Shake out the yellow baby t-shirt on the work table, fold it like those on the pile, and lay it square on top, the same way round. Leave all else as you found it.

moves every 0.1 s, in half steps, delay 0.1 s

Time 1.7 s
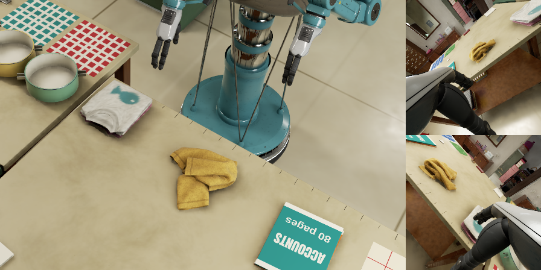C551 R506814581500600500462500407096t515488623i521606624m504606625e497799666 L597812572500600500538500593096t515512623i521394624m504394625e656802633

hold
B505499497
B517498488
B532496477
B545494468
B553493463
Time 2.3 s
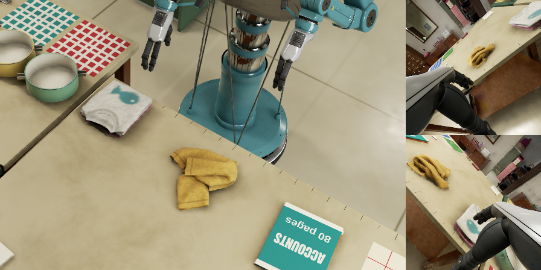C551 R500814578500600500459500409096t515488623i521606624m504606625e493799663 L591812566500600500541500591096t515512623i521394624m504394625e651802624

B554493462
B549493465
B540495472
B526497481
B511499492
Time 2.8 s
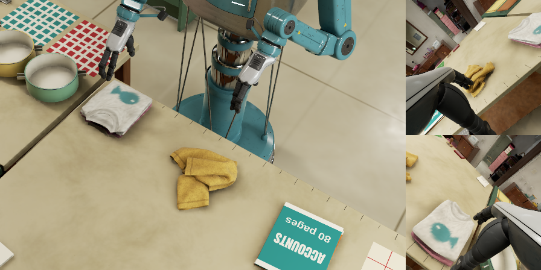C551 R472815565500600500447500415096t515488623i521606624m504606625e478799652 L560812541500600500553500585096t515512623i521394624m504394625e629802592

hold
hold
hold
hold
hold
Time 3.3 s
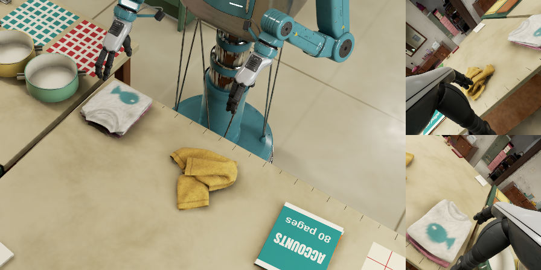C551 R471814565500600500446500416096t515488623i521606624m504606625e477799651 L559812541500600500554500584096t515512623i521394624m504394625e627802590

hold
hold
B504506500
B511516500
B520527500
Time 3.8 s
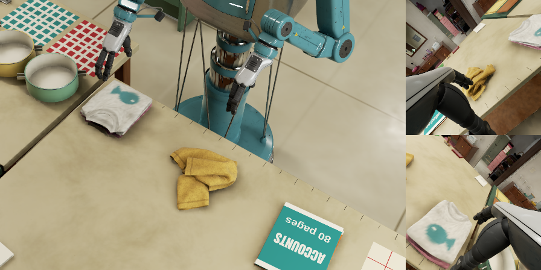C551 R471814565500600500446500416096t515488623i521606624m504606625e477799650 L559812540500600500554500584096t515512623i521394624m504394625e628802589

B527537500
B532544499
B534548499
B535550499
B535549500
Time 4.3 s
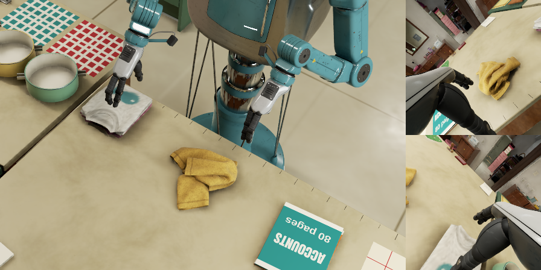C551 R482814538500600500446500416096t515488623i521606624m504606625e486799627 L570812513500600500554500584096t515512623i521394624m504394625e637802565

B533545500
B528538499
B522530499
B514520500
B506509500
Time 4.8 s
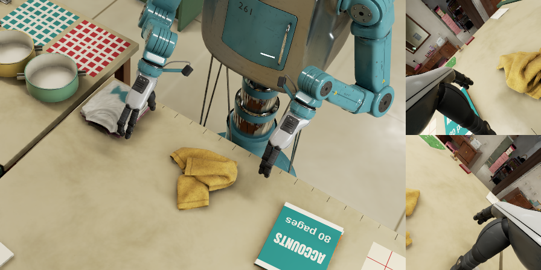C551 R491814513500600500446500416096t515488623i521606624m504606625e497799600 L579812489500600500554500584096t515512623i521394624m504394625e647802539

hold
hold
hold
hold
hold
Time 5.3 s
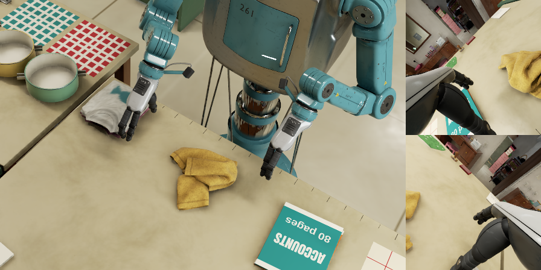C551 R492814513500600500446500416096t515488623i521606624m504606625e498799598 L579812488500600500554500584096t515512623i521394624m504394625e648802536

hold
R505500504500492500500t500501500i500499500m500498500 L491500496500504500500t500499500i500501500m500502500
R512500508500484500500t500507501i500493501m500493500 L481500489500508500500t500493501i500507501m500507500
R516500512500476500500t500511501i500488501m500488500 L475500483500514500500t500488501i500512501m500512500
R522500515500470500500t500515501i500486501m500488500 L471500482500516500500t500485501i500514501m500512500
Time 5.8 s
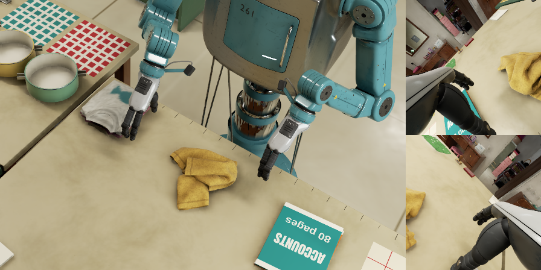C551 R493814514500600500453500412094t515493624i521600625m504601625e497799599 L577812486500600500557500582093t515507624i521400625m504399625e647802535

R524502514500468500500t500513500i500488500m500488500 L469500481500516500500t500487500i500512500m500512500
R524504514500468500500t500512500i500489500m500488500 L468502480500518500500t500488500i500511500m500512500
R523504511500468500500t500513500i500489500m500488500 L467506482500518500500t500488500i500511500m500512500
R523502511501468498500t500506500i500490500m500489500 L468506482499518502500t500494500i500504500m500506500
R526502510501468498500t500504500i500495500m500495500 L468504482499516502500t500496500i500505500m500505500
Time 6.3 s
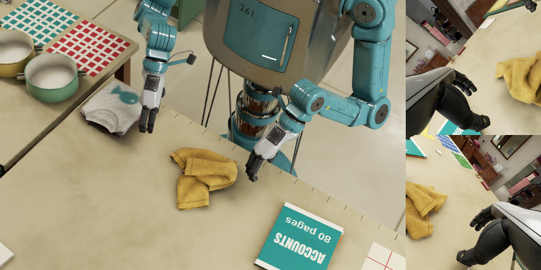C551 R499815517499600500480500402053t515513625i521580626m504582625e493798605 L569813481501600500570499572053t515487624i521419626m504418625e642801526

R529502509500468500500t500503500i500497500m500496500 L467504482500516500500i500502500m500501500
R530504508500468500500t500503500 L465504485500518500500t501487498i500510499m500505499
R530506508501468498500i500497500 L464502487500518500500t500499500i500502500m500501500
R530506508501468498500t500509499i500493499m500496499 L466502488500516500500i500499500m500501500
R530504506500468500500t500501500i500501500m500500499 L465504490499516502500
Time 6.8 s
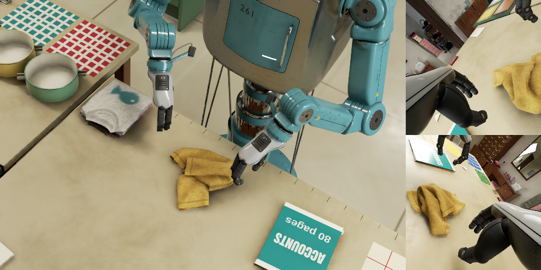C551 R507816520500600500510501400044t515517624i521575626m504576625e490796608 L560814477501600500580499560042t516481624i521425625m504422625e637800519

R532504502498468499500i500503500m500501500 L466504492499518502500
R532504502500468500500 L466504492500518500500
R530504503501468498500 L466504492502518501500
R530506503501468498500 L464504491502518501500
R532508502500468500500 L466506492499518502500
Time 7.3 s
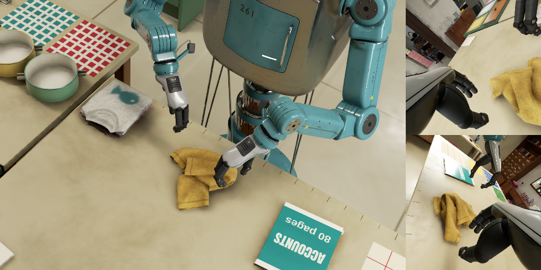C551 R515817521500600500538500408044t515518624i521576625m504576625e487795607 L551815475500600500589500546047t515484624i521423625m504422625e631798514

R535510501500468500500 L465508494499518502500
R537510498500468500500 L465512494500518500500
R538512494500468500500 L463514493500518500500
R541512493501468498500 L462516495500520500500
R541514493501468498500 L462516495499520502500
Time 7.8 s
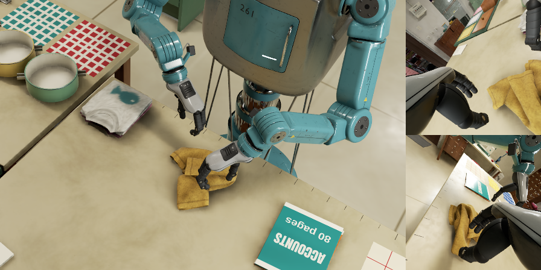C551 R525820520499600500564500423044t515518624i521576625m504576625e486794602 L541818473501600500595499530047t515484624i521423625m504422625e625795509

R544518492500468500500 L463518498499520502500
R545520489500468500500 L464522500500518500500
R545520489500468500500 L463524502500518500500
R545518489498468499500 L462524501500518500500
R547520490498468499500 L462524500499520502500e472484484
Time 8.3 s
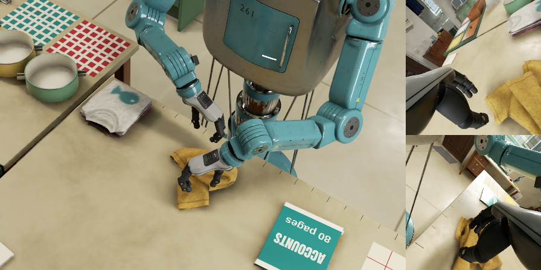C551 R537825518499600500583501445044t515518624i521576625m504576625e489794593 L531824473500600500599500513047t515484624i521423625m504422625e617793506

R547520490500468500500 L462524501499520502500e477478478
R539516488501474498500 L469520500500514500500e482480478
R529512492501484498500 L480514499500508500500e488486483
R513506495500492500500 L491508500500504500500
hold
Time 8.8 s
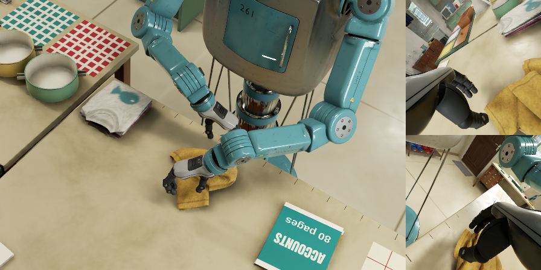C551 R547829515500600500594500465044t515518624i521576625m504576625e494793585 L523829473500600500600500500047t515484624i521423625m504422625e611788501

hold
hold
R501508498 L501508503
R501516498 L503516504
R501524498 L503524504
R499528497 L504528502
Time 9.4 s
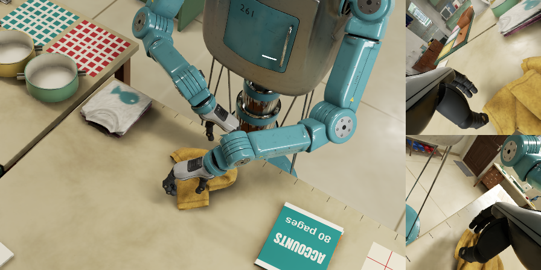C551 R547831515500600500594500465044t515518624i521576625m504576625e495793584 L524831473500600500600500500047t515484624i521423625m504422625e611789501

R497530496 L504530502
R498530495 L504530502
R498532495 L501530503
R499532493 L501530503
R497530492 L499528502
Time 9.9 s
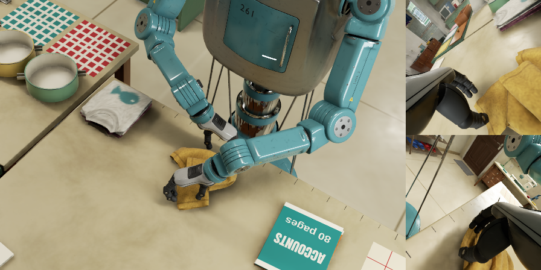C551 R546839514500600500594500465044t515518624i521576625m504576625e496794585 L524839474500600500600500500047t515484624i521423625m504422625e612790503

R495528491 L499526502
R495520491 L500522500
R496512494 L500516500
R497508496
hold
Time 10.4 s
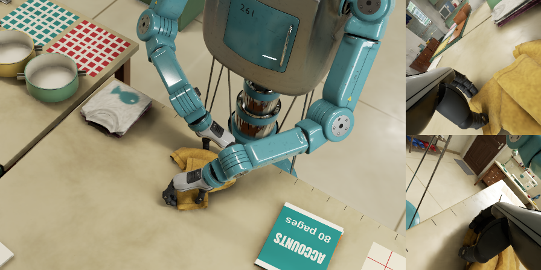C551 R546844512500600500594500465043t515518624i521576625m504576625e498794584 L524844474500600500600500500047t515485624i521423625m504422625e611791505

Lt500499500
Rm500501501
Rt500503500i500498500m500498501 Lt500497500i500503500m500503500
R497506501t500505500i500496500m500496500 L503504499t500495500i500505500m500505500
R497504501t500505500i500496500m500495500 L503502499i500505500
Rt500505500i500495500m500495500 L500502500t500495500i500505500m500505500
Rt500504500i500496500m500496500 Lt500496500i500505500m500505500
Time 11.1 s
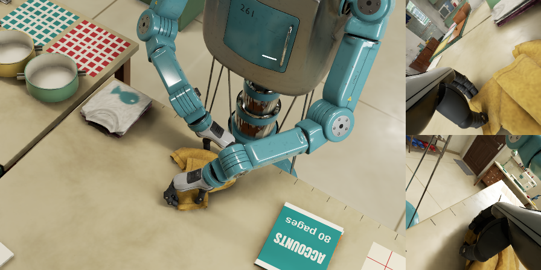C551 R546844512501600499594499465036t515522624i521573625m504572625e498795584 L524844474501600500600499500041t515482624i521427625m504426625e611791504

Rt500504500i500496500m500496500 Lt500496500i500505500m500505500
Rt500504500i500496500m500496500 Lt500495500i500505500m500505500
Rt500505500i500496500m500496500 Lt500495500i500505500m500505500
Rt500505500i500496500m500496500 Lt500495500i500505500m500505500
Rt500505500i500496500m500496500 Lt500495500i500506500m500505500
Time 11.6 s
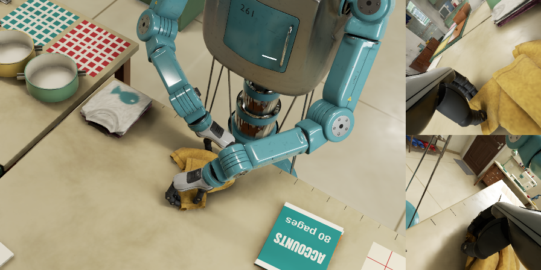C551 R546844512501600500594499465024t515528625i521568625m504567625e498795584 L524844474501600500600499500028t515478625i521435626m504434625e611791504

Rt500504500i500496500m500496500 Lt500494500i500506500m500505500
Rt500505500i500496500m500496500 Lt500494500i500506500m500505500
Rt499505500i500496500m500496500 Lt500494500i500506500m500505500
Rt499505500i500496500m500496500 Lt500494500i500506500m500505500
Rt500505499i500496500m500496500 Lt500493500i500507500m500505500
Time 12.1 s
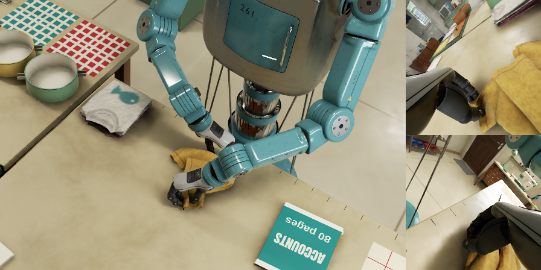C551 R546844512500600500594499465012t515535625i521562625m504561625e498795584 L524844474500600500600500500014t515472625i521443626m504442625e611791504

Rt500505499i500496500m500496500 Lt500493500i500507499m500505500
Rt500505500i500496500m500496500 Lt500492499i500507498m500505500
Ri500495500m500496500 Lt500492499m500505500
Rt500505500i500495500m500495500 Lt501496499m500505500
Rt500507499i500494500m500495500 Lt501493498i499503499m500501499
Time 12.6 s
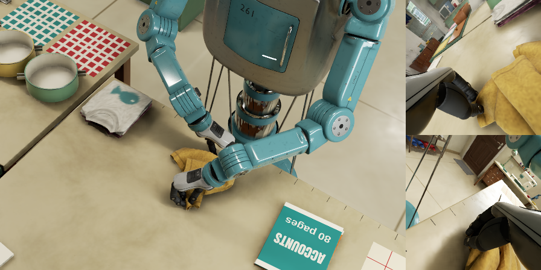C551 R546844512500600500594499465002t515539625i521557626m504556625e498795584 L524843474500600500600500500001t515466625i522450625m504449626e611791504

Rt500504499i500493499m500494499 Lt501489497i499506498m500502498
Rt501507498i500495499m500497499 Lt501486496i499508497m500503498
Rt501512496i499493497m500496498
Rt501516495i499492496m500496497
Ri499492497m500495498
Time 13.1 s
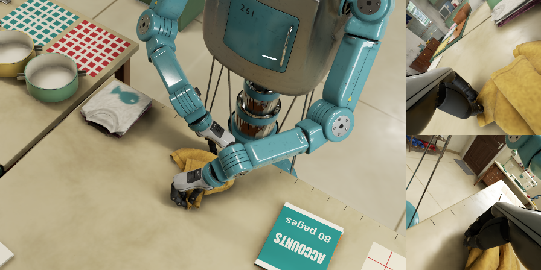C551 R546844511500600499594499465000t515539626i521553626m504554626e498794584 L524844474500600500600500500000t515465625i522451625m504450625e611791504

hold
hold
hold
R498488504t502518494i499491496m500495497 L499486497t502484495i498510496m500504498
R499470506t503527489i498485493m501491496 L499468497500498500500t503474490i498516493m501507496
R499450506t505536483i498479489m501488494 L499450497499494502500t504465484i497522489m501510494
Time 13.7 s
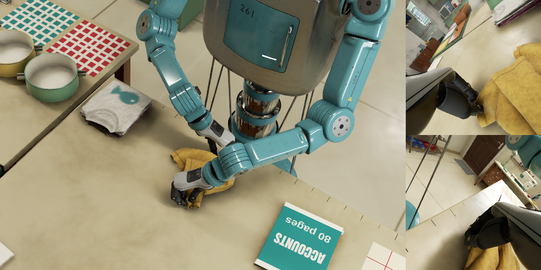C551 R546843512500600500594500465000t514540626i521552626m504553626e497794584 L524843474500600500600500500000t515465625i521451625m504450625e611791504

R497440507499502497500t505536482 L501442498501492503500t505465483
R492434507498504495500 L505438494500490504500i498522488
R488434506497508492500 L509438491499490506500
R482436509495508491500 L511438492498488508500t505465484
R478436514495508491500 L512438490500488509500
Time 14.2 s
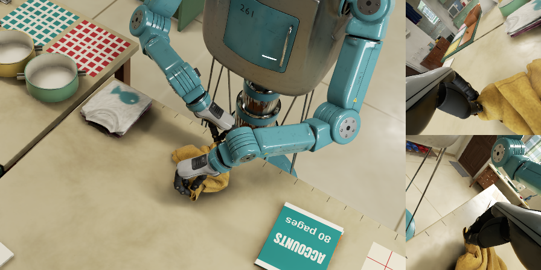C551 R544828513503600498593496462000t513545624i521546623m503555626e493793585 L525828473497600499600503507000t514463625i522451625m504451625e614790502

R474440516497508492500 L512440488500488509500i496522489
R470444516498508490500e481496522 L516442486498488508500
R465444517496508489500 L519444483499490506500
R460442518495508491500 L521444484498490508500t506466483i496522488m501511494
R455444520495508491500 L523444485498488508500
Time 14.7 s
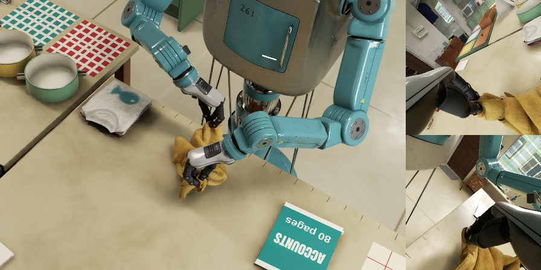C551 R536810518512599493588486455000t512545624i521546623m503555626e487791591 L529810469489599497598511519000t513462625i522451625m504451625e619789500

R452452521497508492500 L528448484499488506500
R458464517497506492500 L524460487499492506500
R471476510498504495500m502486493 L517474488500494504500
R485488504 L510488494
Lm497511494
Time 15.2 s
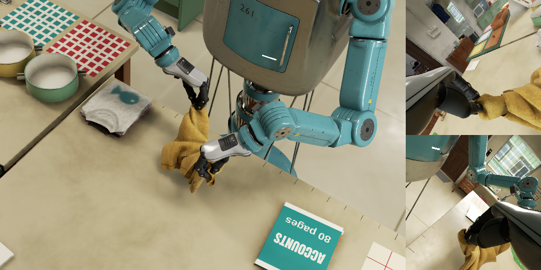C551 R527800522518598489585479451000t513545624i521546623m503555627e479788598 L534800465484599495595517526000t514463625i522451625m508450625e624788499

Ri498485492 L500500500
R500500500t506532484
hold
hold
hold
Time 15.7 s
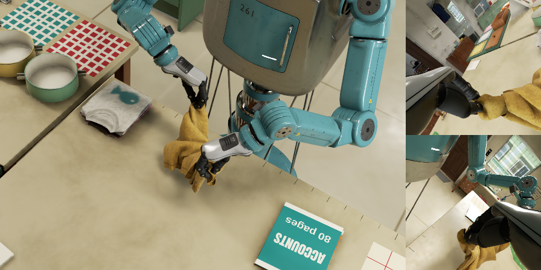C551 R526800522518598490585479451000t513545624i521547624m505556627e479788598 L535799465484599495595517527000t514463625i522451625m508450625e624788498

hold
hold
hold
hold
hold
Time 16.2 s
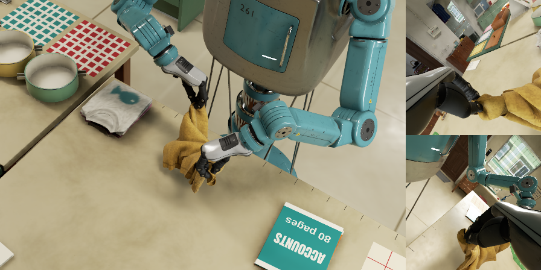C551 R526800522518598490585479451000t513545624i521547624m505556627e479788598 L534799465484599495595517527000t514463625i522451625m508450625e624788498

hold
R488488501497504496500 L509490500498498504500
R476474499496506494500 L519478498497496510500
R465460499494508490500 L528464498496492513500
R458454495492510489500 L534456499495492515500
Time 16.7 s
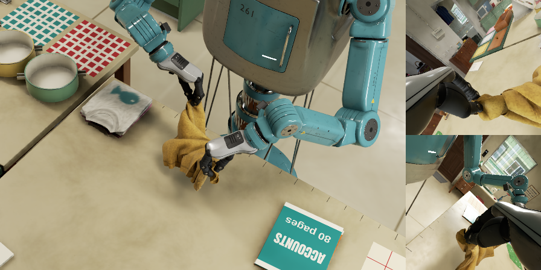C551 R523796522520597487582476449000t513545624i521547624m505556627e478787599 L537796465479598494593522528000t514463625i522451625m508450625e626789499

R455454496492512489500 L535450501495492515500
R456456494493512488500 L533452505495492515500
R456454490493512488500 L532452507495492515500
R458452486492512489500 L530454508495492515500
R458450486490512488500 L527452509495492515500e519510516
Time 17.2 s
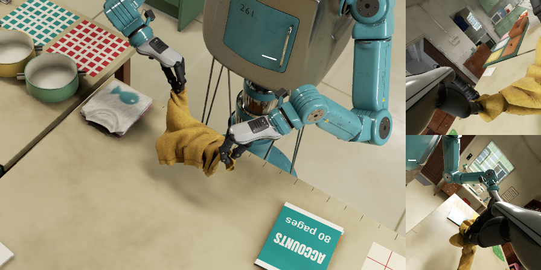C551 R512783519529593477573463443000t513545624i521547624m505556627e474784602 L545783466466593486587536534000t514463625i522451625m508450625e635790501

R456450485488510488500 L525452512495492515500
R455450483488510488500 L526448515495492515500
R457452479488512488500 L528448516493492514500
R463452475490512488500e500496482 L526448515492492516500
R467452473490512488500 L523454518493494514500
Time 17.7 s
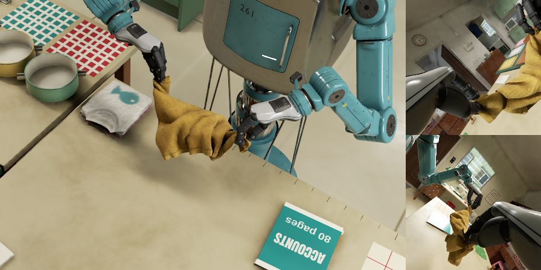C551 R501770514536586465562450440000t513545624i521547623m505556627e471782601 L552770469455587478578550537000t514463625i522451625m508450625e640791504

R471460477491510491500 L518462518495494511500
R479474483494506495500 L513474515497496507500
R488486492 L506486510
R497496496498502499500 L501496503499500502500
L501500498
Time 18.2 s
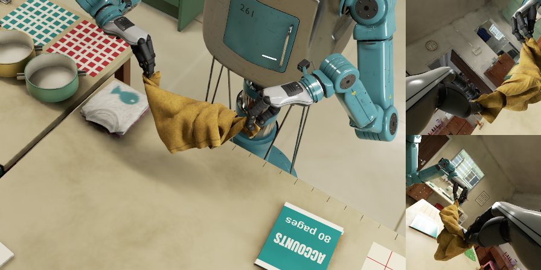C551 R495762509539582458556443440000t513545624i521546623m505557627e471780597 L555762472450582473573557538000t514463625i522451625m508450625e642792506

hold
hold
hold
hold
hold
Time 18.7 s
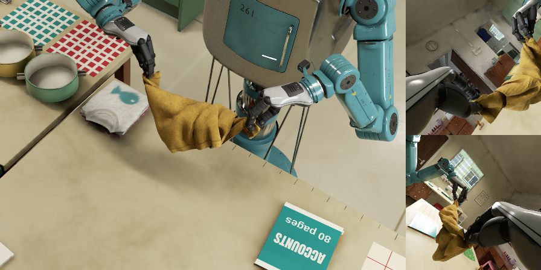C551 R495762509539582458555443440000t513545624i521546623m505557627e471780597 L555762472449582473573557538000t514463625i522451625m508450625e642792506

hold
hold
hold
hold
hold
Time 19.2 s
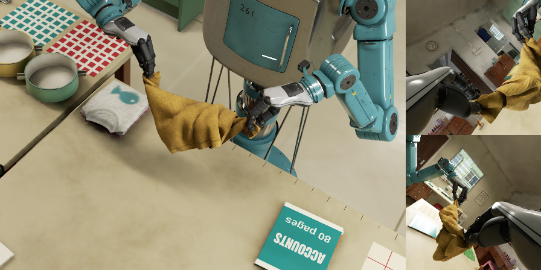C551 R495762509539582458555443440000t513545624i521546623m505557627e471780597 L555762472449582473573557538000t514463625i522451625m508450625e642792506

hold
hold
hold
hold
R498506504498502499500 L489486504499502502500
R498514508495506497500 L478470509500506504500
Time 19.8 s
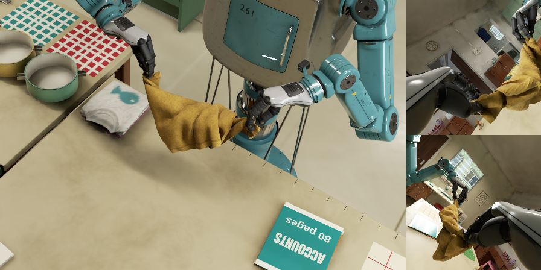C551 R495762509539582458555443440000t513545624i521546623m505557627e471780597 L555762472449582473573557538000t514463625i522451625m508450625e642792506

R497524510494512495500 L465454517498510508500
R499528511494514495500 L460446523496514509500
R498530513494514495500 L456442526496516509500
R497528512492514494500 L454442526497514510500
R495528511492514494500 L455442525497514510500e438476472
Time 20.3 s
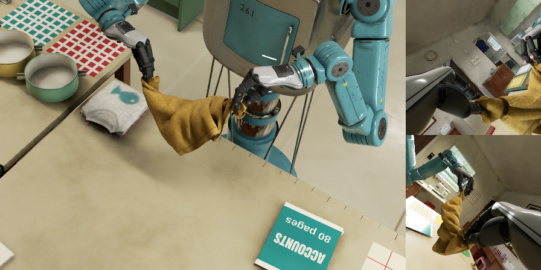C551 R495769512537578449546437437000t513546624i521546623m505557627e476786605 L545749477441577477572563528000t514463625i522451625m508450625e632788498

R495530511491514496500 L458440522497514510500e440472473
R495532511493514497500 L457438519497514510500e442468472
R496530509494514495500 L457440519496514509500e445466476
R495522506495510496500 L464454516497512507500
R497514507495506497500 L475468510499508506500
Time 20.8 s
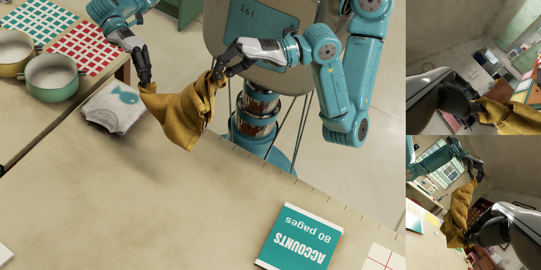C551 R493776514534573440536431437000t513546624i521546623m505557628e484793615 L534734482433573482570569519000t514463625i522451625m508450625e616780491

R498508504496504498500 L488484506
hold
hold
hold
hold
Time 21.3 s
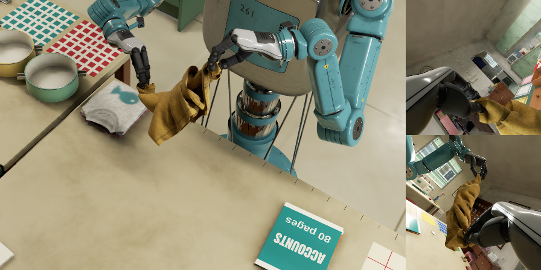C551 R493778515533570437533429438000t513546624i521546623m505557628e487795618 L531730484431571485569571516000t514463625i522451625m508450625e612778490

hold
hold
hold
hold
hold
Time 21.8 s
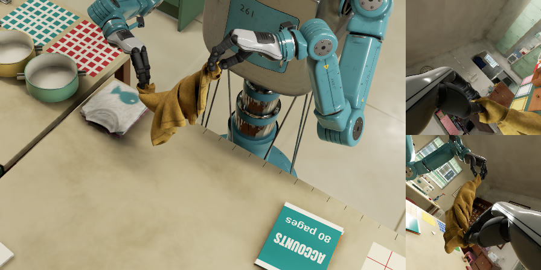C551 R493778515533571437533429437000t513546624i521546623m505557628e487795618 L531730484431571485569571516000t514463625i522451625m508450625e612778490

hold
hold
hold
hold
hold
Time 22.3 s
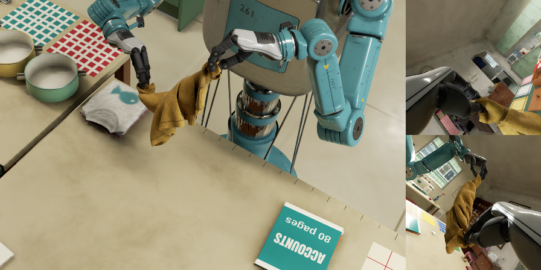C551 R493778515533571437533429437000t513546624i521546623m505557628e487795617 L531730484431571485569571516000t514463625i522451625m508450625e612778490

hold
hold
hold
hold
hold
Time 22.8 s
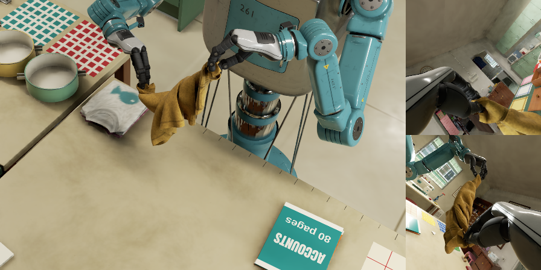C551 R493778515533571437533429437000t513546624i521546623m505557628e487795618 L531730484431571485569571516000t514463625i522451625m508450625e612778490

hold
hold
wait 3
R498502504500502500500
R494506508t505520490i499493496m500490494
R489508514500504500500t503494499i500513501m499507497
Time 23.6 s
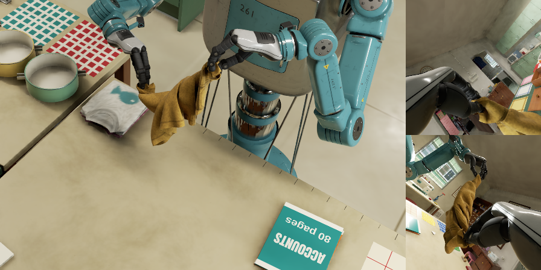C551 R493778515533571437532429437000t513546624i521546623m505557628e487795618 L531730484431571485569571516000t514463625i522451625m508450625e612778490

R485510517500506500500t503475501i501528503m499516498
R485512517500506500500t503467501i499530502m500521499
R483512516500506500500t501472501i499522501m500517500
R485510517500506500500t500487500m500508500
R487508518500506500500
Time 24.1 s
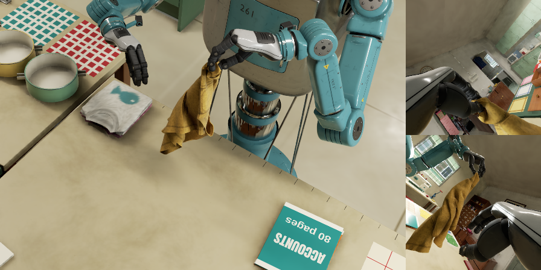C551 R489780518530570436530429436039t515521625i522574626m504576626e489795623 L531730484431571485569571516000t514463625i522451625m508450625e612778490

R490508515
R491506509502502501500
R494504504502502501500
hold
hold
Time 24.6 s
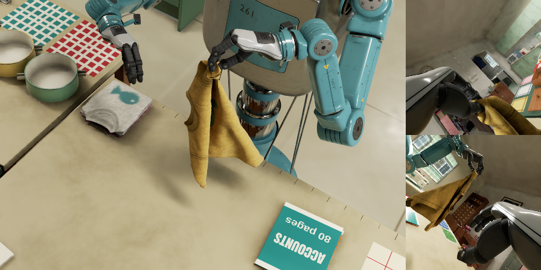C551 R486782522527571435527430435053t515513625i521580626m504580625e490795627 L531730484431571485569571516000t514463625i522451625m508450625e612778490

hold
hold
hold
hold
hold
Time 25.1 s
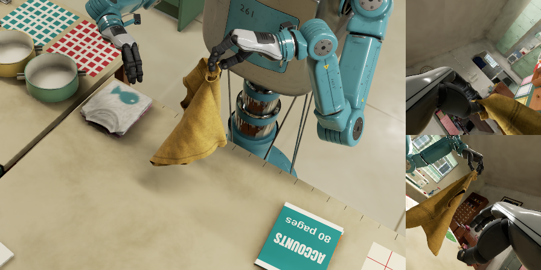C551 R486782522527571435527430434053t515513625i521580626m504580625e490795627 L531730484431571485569571516000t514463625i522451625m508450625e612778490

hold
hold
hold
hold
hold
